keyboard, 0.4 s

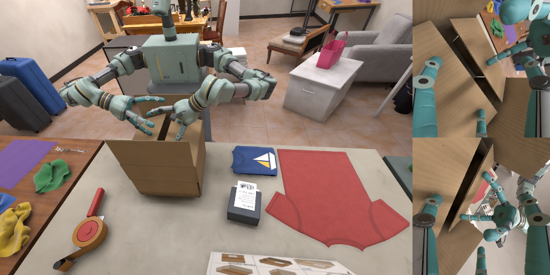R -225 421 526, 87 49 -7, 48 -87 -4, 142, tips 0 -82 147, 71 41 147, -71 41 147. L -179 459 522, -76 65 6, -65 -76 5, 142, tips 0 82 146, 71 -41 147, -71 -41 146. Base. Camera 1561, -5 71 70, 100 7 0

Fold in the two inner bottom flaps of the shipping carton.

R> d4 f10 s1 j1 L> a2 f9 l1
